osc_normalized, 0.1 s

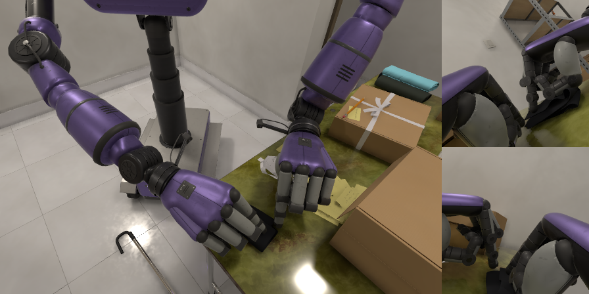R 848 454 791, 12 75 -66, 58 48 66, 0, tips 37 77 140, 30 82 217, 10 76 130, -18 70 116, -38 68 105. L 816 513 789, 69 -13 -71, -70 12 -70, 0, tips 37 -77 140, 30 -84 218, 11 -76 130, -17 -70 115, -39 -68 104. Camera 1140 381 1355, -71 -5 -71, -9 100 1

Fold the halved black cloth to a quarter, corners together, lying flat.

[0.000, 0.000, 0.000, 0.000, 0.000, 0.000, 1.00, 0.000, 0.000, 0.000, 0.000, 0.000, 0.000, 0.000, 0.000, 0.000, 0.000, 0.000, 0.000, 0.000, 0.000, 0.000, 0.016, -0.013, 0.002, 0.000, 0.000, 0.000, 1.00, 0.000, 0.000, 0.000, 0.000, 0.000, 0.000, 0.000, 0.000, 0.000, 0.000, 0.000, 0.000, 0.000, 0.000, 0.000]
